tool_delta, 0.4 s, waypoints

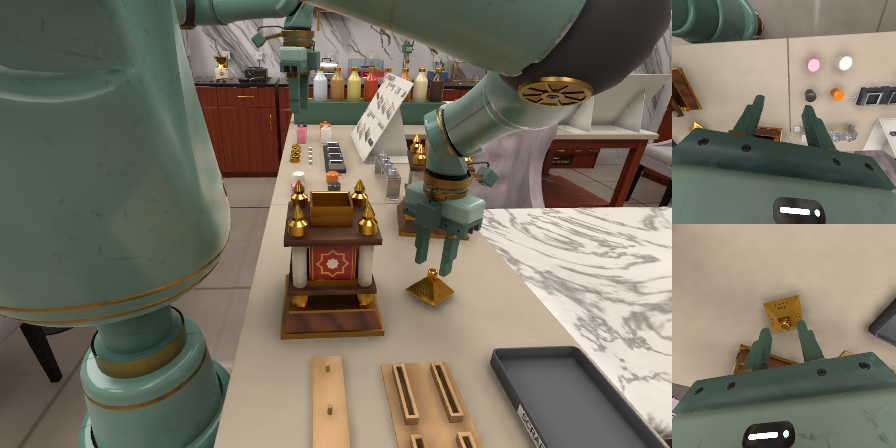R 163 320 512, 0 100 1, 65 1 -76, 36. L -80 136 875, 0 100 0, 22 0 98, 54. Base. Camera 386, 1 44 90, 100 -2 0

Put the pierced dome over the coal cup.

R499502518500500500494 L500500500500500498500 B500500500
